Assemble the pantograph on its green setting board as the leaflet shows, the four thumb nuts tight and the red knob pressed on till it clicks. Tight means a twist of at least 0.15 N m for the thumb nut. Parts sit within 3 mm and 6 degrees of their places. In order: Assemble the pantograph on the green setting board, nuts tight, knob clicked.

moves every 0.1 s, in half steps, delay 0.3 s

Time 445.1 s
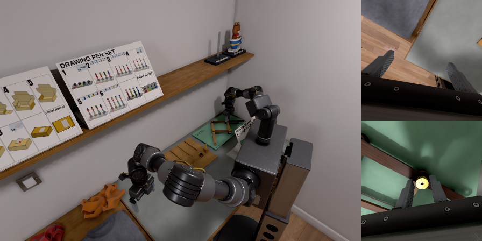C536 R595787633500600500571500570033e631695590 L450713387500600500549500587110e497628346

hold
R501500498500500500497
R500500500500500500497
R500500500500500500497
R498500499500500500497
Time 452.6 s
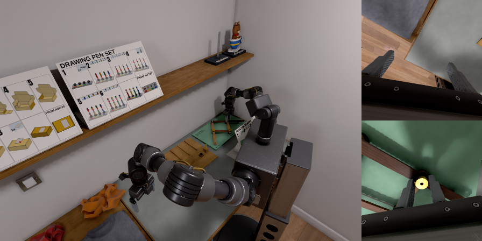C536 R595787633500600500571500570030e631695590 L450713387500600500549500587110e496628346

R500498500
R500500500500500500497
hold
R500500500500500500497
R500500500500500500497
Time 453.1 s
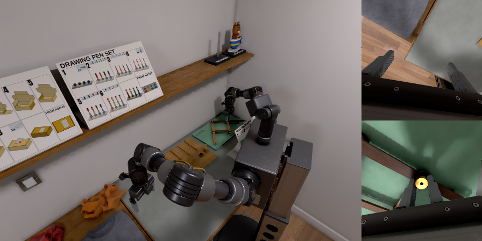C536 R595787633500600500571500570024e632695590 L450713387500600500549500587110e496628346

R500500500500500500497
R500500500500500500497
R500500500500500500497
R500500500500500500497
R500500500500500500497
R500500500500512500497
R500500500500530500497
R500500500500554500497
R500500500500576500497e500498500
R500500500500590500497
R500500500500594500497
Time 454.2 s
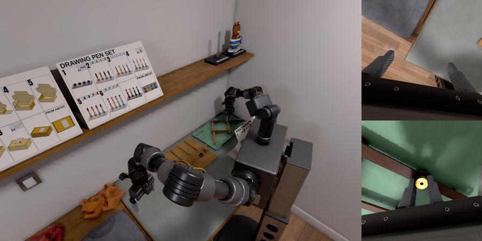C536 R595787633500600500579500561023e631696590 L450713387500600500549500587110e496628346

R500500500500596500497
R500500500500596500497
R500500500500596500497
R500500500500594500497
R500500500500596500497
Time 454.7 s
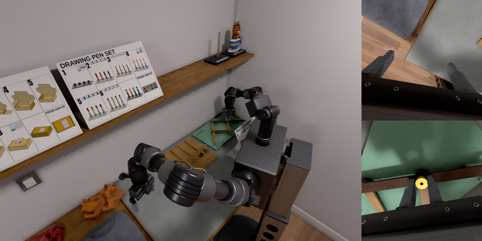C536 R595787633500600500599500489023e632697590 L450713387500600500549500587110e497629346

R502500501500596500497
R502500501500596500497
R502500501501594498497e498500499
R500500500501596498500
R500500500500596500500
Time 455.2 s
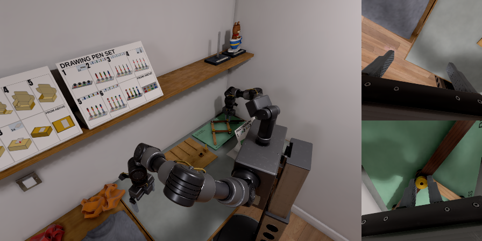C536 R595787633500600500561500421023e632699590 L450713387500600500549500587110e497629346

R501500498500596500500
R501500498500596500500
R501500498500596500500
R501500498500596500500
R501500498500584500497
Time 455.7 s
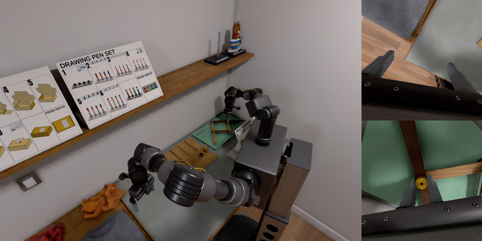C536 R595787633500600500486500401023e632700590 L450713387500600500549500587110e497629346

R501500498500566500500
R500500500500542500500
R500500500500520500497
R500500500498506499497
R501500498500500500497
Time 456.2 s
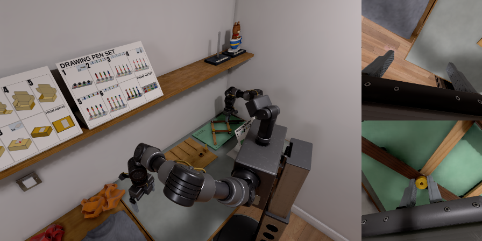C536 R595787633500600500426500433023e632701589 L450713387500600500549500587110e497629346

hold
hold
hold
R500500500498500499497
R500500500498500499497
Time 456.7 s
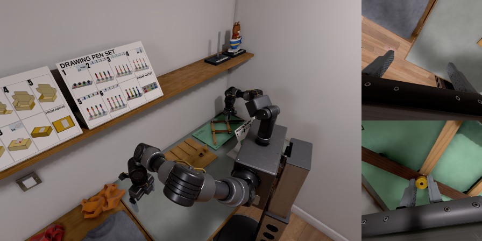C536 R595787633500600500423500436023e633701589 L450713387500600500549500587110e497629346

hold
R501500498500500500515
R501500498500500500510
hold
hold
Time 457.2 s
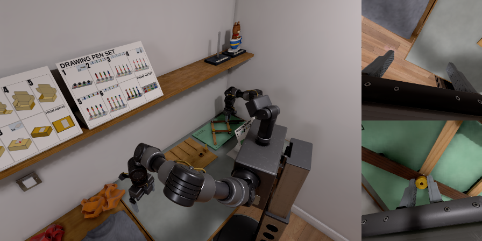C536 R595787633501600500423500436023e632701590 L450713387500600500549500587110e497629346

hold
R500500500500488500500
R500500500500468500500
R500498500500440500500e500490500
R500498500500416500500
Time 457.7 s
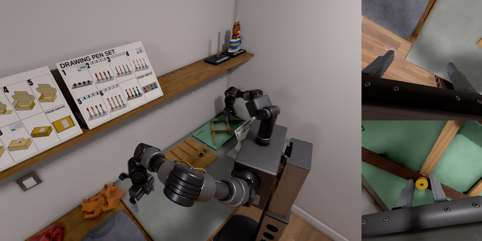C536 R595787633501600500424500435033e632701590 L450713387500600500549500587110e497629346

R500498500500400500500
R500500500500394500500
R500500500500392500500
R500500500500394500500
R500500500500394500500
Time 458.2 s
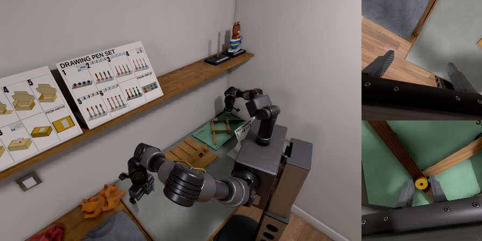C536 R595787633501600500483500401033e632700590 L450713387500600500549500587110e497629346

R500500500500392500500e499488502
R500500500500394500500
R498498499500394500500
R500500500500394500500
R499500502500394500500
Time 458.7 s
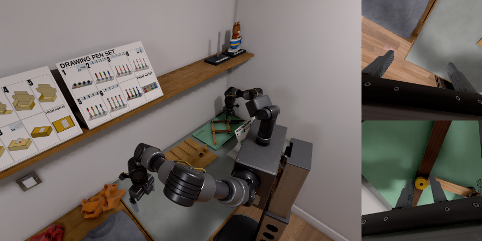C536 R595787633501600500567500425033e632698590 L450713387500600500549500587110e497629346

R500500500500394500500
R500498500500394500500
R500498500500394500500
R500500500500394500500
R500500500500406500500e497488501
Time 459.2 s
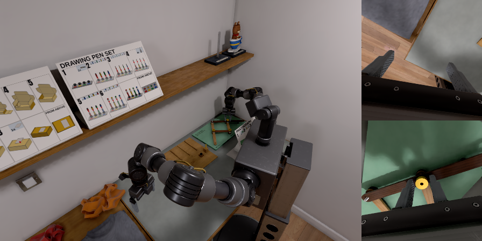C536 R595787633500600501600500505033e632697590 L450713387500600500549500587110e497629346

R500500500500426500500
R500500500500452500500
hold
hold
R500498500500500500497
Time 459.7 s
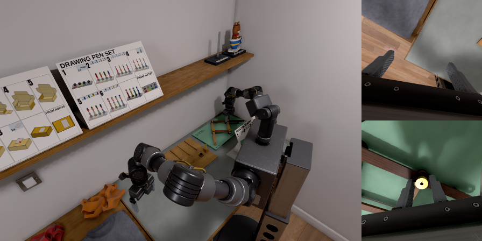C536 R595787633500600500573500569033e631695590 L450713387500600500549500587110e497628346

R500498500500500500497
hold
R501500498500502500497
hold
R500500500500500500497
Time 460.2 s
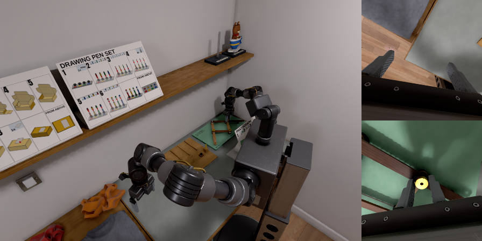C536 R595787633500600500571500571030e631695590 L450713387500600500549500587110e497628346

hold
R500500500500500500497
hold
R500500500500500500497
R500500500500500500497
R500500500500500500497
R500500500500500500497
